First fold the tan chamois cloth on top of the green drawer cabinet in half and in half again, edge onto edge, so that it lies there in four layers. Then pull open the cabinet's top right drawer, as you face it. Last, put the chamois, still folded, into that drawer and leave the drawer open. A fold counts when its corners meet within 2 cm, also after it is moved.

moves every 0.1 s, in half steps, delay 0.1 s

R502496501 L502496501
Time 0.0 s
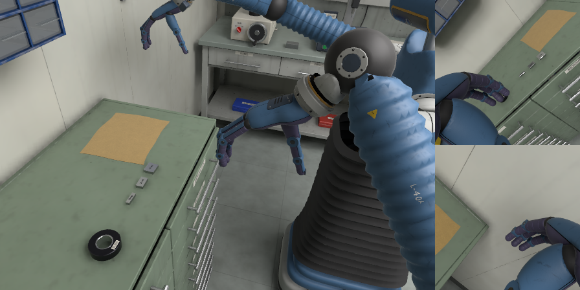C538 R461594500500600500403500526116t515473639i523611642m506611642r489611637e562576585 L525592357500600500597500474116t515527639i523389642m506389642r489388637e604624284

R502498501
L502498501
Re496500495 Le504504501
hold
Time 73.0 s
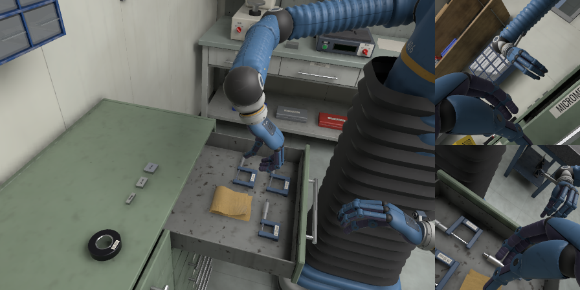C538 R531635410484596521591522466034t515517644i523566642m506566642r489566637e554577520 L587651371419554522552584487039t515486644i522431642m506431642r490431637e612552281

R458548500488530481500t500498500i500503500m500502500r500502500
R458548500488530481500
R458548500488528481500t500498500i500503500m500503500r500502500
R459552502488528481500i500501500m500502500
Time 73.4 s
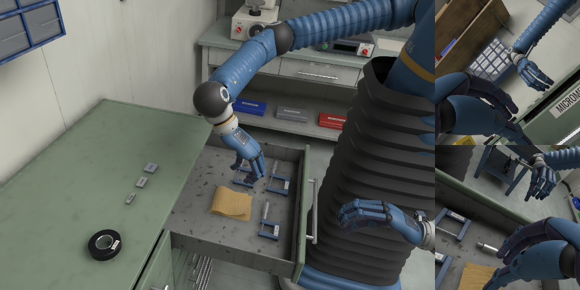C538 R521647410506599513582503443040t515514644i523569642m506569642r489569637e557590519 L586651371419554522552584487039t515486644i522431642m506431642r490431637e612551281

R463558502489524483500t500498500i500502500m500502500r500502500
R470564505490520486500t500498500
R482562503491512490500
R494556502494504495500
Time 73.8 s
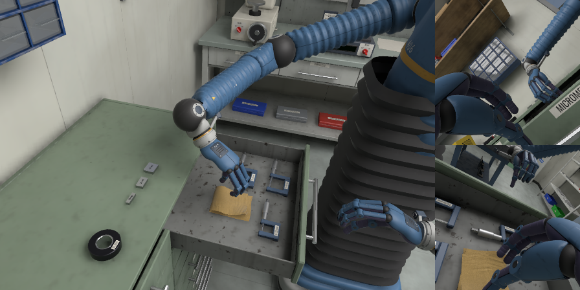C538 R515659410518598505573490432044t515512644i523571642m506571642r489571637e560598517 L586651371419554522552584487039t515486644i522431642m506431642r490431637e612551281

R502540499498500499500
R510528497
R510522497
R512520497
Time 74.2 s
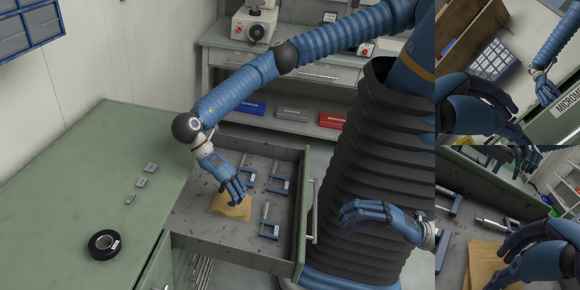C538 R516668409520598503572488432044t515512644i523571642m506571642r489571637e562603515 L586651371419554522552584487039t515486644i522431642m506431642r490431637e612551281

R510512497504500507500
R508510498509500510500t499500500i500502500m500502500r500503500
R508510498506500507500t500501500
R508508498t499500500i500502500m500503500
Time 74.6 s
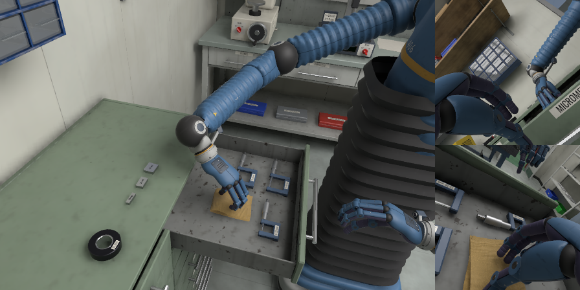C538 R517670408514599508573495432049t515508644i523573642m506572642r489574637e562602514 L587651371419554522552584487039t515486644i522431642m506431642r490431637e612552281

R506506500500500500500t499499500i500503500m500503500r500502500
R506506500
R508506498t499498500i500504500m500503500r500504500
R508506498t499499500i500502500
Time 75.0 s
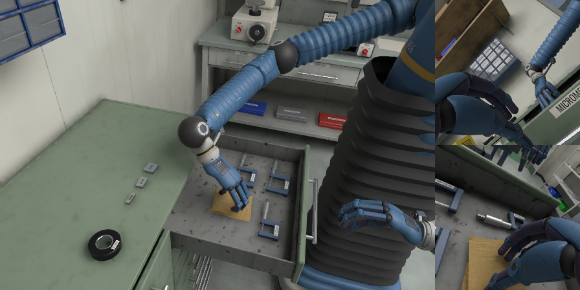C538 R517670407513599509573496432056t515504643i523576642m506576642r489576637e562602514 L586651371419554522552584487039t515486644i522431642m506431642r490431637e612551281

R508506500t499498500i500504500m500504500r500504500
R506504500
R506504500498500499500t498498500i500504500m500504500r500504500
R506504500
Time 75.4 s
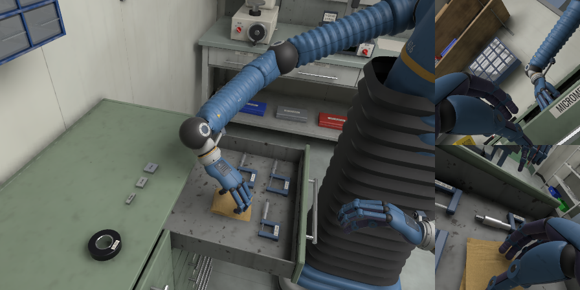C538 R518670406513599509573496432065t515500643i523580642m506580642r489581637e562602514 L586651371419554522552584487039t515486644i522431642m506431642r490431637e612551281

R506504500t498498500i500504500m500504500r501504500
R506504498
R506504498t499498500i500504500m500504500r500504500
R506504500500500500500
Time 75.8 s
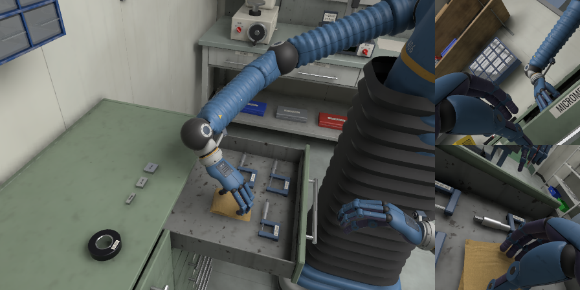C538 R519670406513599509573496432075t515495642i523584642m506584642r490585637e562603513 L586651371419554522552584487039t515486644i522431642m506431642r490431637e612551281

R506502500t498499500i500504500m500504500r500504500
R506502500
R506504500500500500500
R504504501503500503500
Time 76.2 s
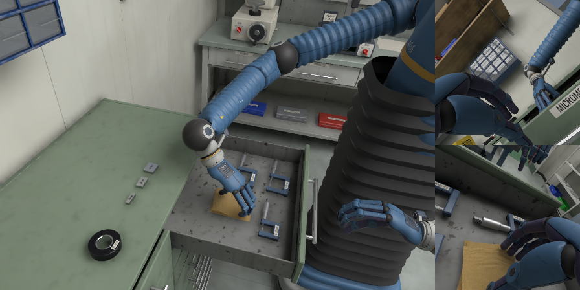C538 R520671405512599510573498431082t515491641i523588642m506588642r490589637e562602513 L586651371419554522552584487039t515486644i522431642m506431642r490431637e612551281

Rt499503501
Rt499504501
hold
Rt499505501
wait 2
R506498500507500508500t499504501
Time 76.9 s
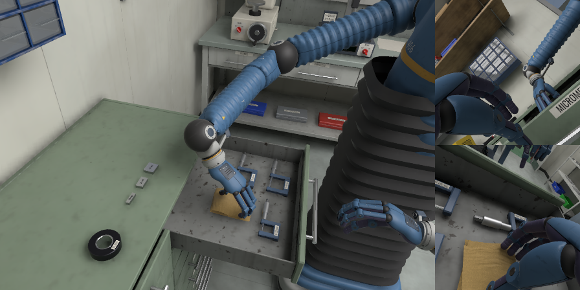C538 R520671405510599511573501431080t515493641i523588642m507588642r490589637e562602513 L586651371419554522552584487039t515486644i522431642m506431642r490431637e612551281

R510492497515500516500t499504501
R509482495518500520500t499504501e492472481
R509468495518500520500t500501500m499501500r500501500e490468480
R508448498512498513500t501498499m499501500
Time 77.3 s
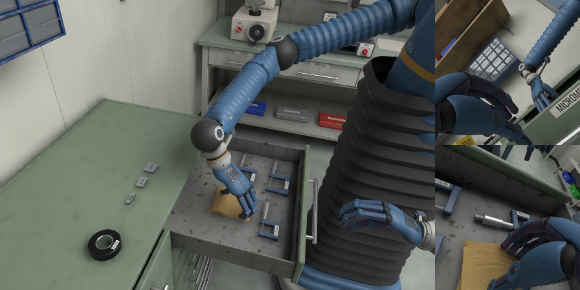C538 R520669405499598522572516432076t514497642i523588642m506588642r490589637e560596512 L586651371419554522552584487039t515486644i522431642m506431642r490431637e612551281

R507430502504496505500t501497499m500501500
R509422508501492502500t501495499i500503500m500503500r500503500
R514424513501486502500t500497499i500501500m501500500r499500500
R517430514500484500500t500495499i500503500m500503500r500503500
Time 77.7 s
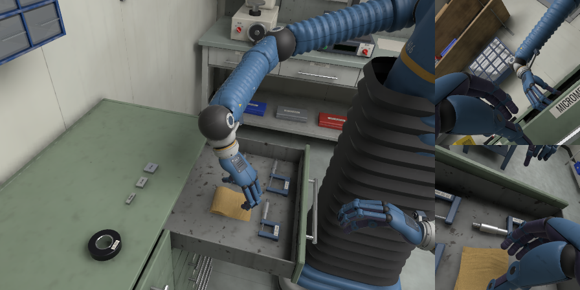C538 R521655405493596526574522436081t515494642i524590642m506590642r490591637e557587515 L586651371419554522552584487039t515486644i522431642m506431642r490431637e612551281

R516434512502484499500t500498500i499501500m500501500r500501500
R518436511502482501500t500495502i499505500m500505500r500505500
R518434511501482502500i500501500m500501500r500501500
R516436512500484500500i500504500m500504500r500504500
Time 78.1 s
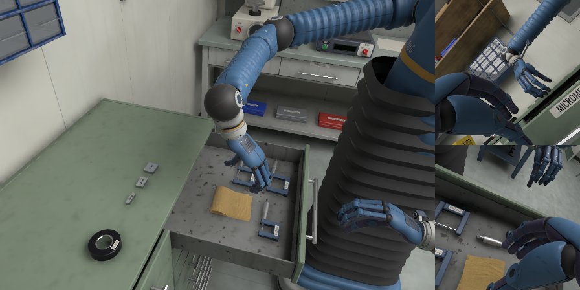C538 R524642408489596525581523447088t515490643i523593642m506593642r489594637e555580518 L586651371419554522552584487039t515486644i522431642m506431642r490431637e612551281

R516436512502484499500t500496499i500502500m500502500r500502500
R516440512502484501500t500496498i500505500m500505500r500505500
R514448513501486502500t500492498i500506500m500506500r500506500
R510468507500492500500
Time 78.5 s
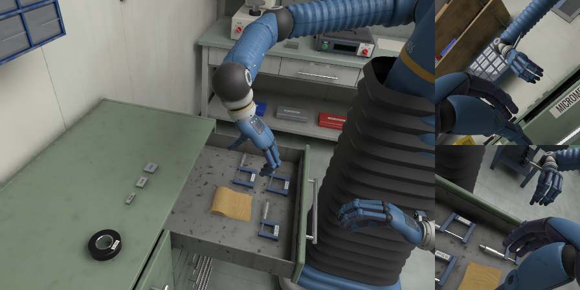C538 R527631410486596524586524455095t515486642i523596642m506596642r489597637e553575519 L586651371419554522552584487039t515486644i522431642m506431642r490431637e612551281

hold
R502496501t500500499
hold
hold
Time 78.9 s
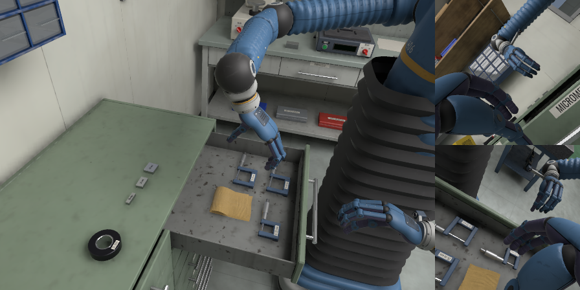C538 R528627410485596524588524459105t515481641i523601642m506601642r489602637e553573520 L586651371419554522552584487039t515486644i522431642m506431642r490431637e612552281

hold
hold
hold
R502496501
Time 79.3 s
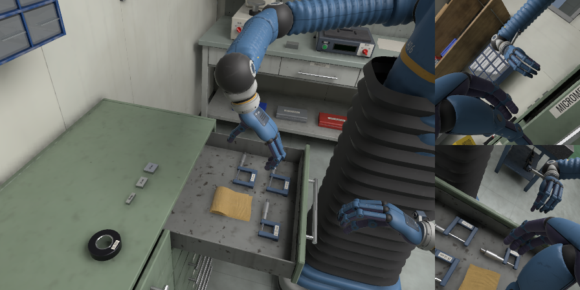C538 R528627410485596524588524459104t515482641i523601642m506601642r489602637e553573520 L586651371419554522552584487039t515486644i522431642m506431642r490431637e612551281

hold
hold
hold
hold
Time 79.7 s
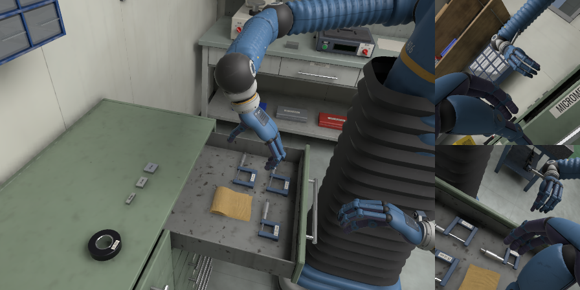C538 R527627410485596524588524459104t515482641i523601642m506601642r489602637e553573520 L586651371419554522552584487039t515486644i522431642m506431642r490431637e612551281

done
